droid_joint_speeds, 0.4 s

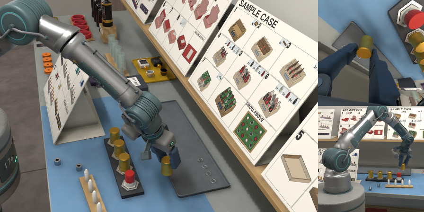R joints 15 47 82 30 47 -90, 709 -92 106, 23 32 -92, -82 58 0, 36. Torso joints 167. Base. Camera 713 -993 881, -2 84 -54, 100 4 2

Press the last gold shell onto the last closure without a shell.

[0.07, -0.57, 0.90, 0.16, -0.56, 0.41, 0.71, 0.000, 0.000, 0.000, 0.000]
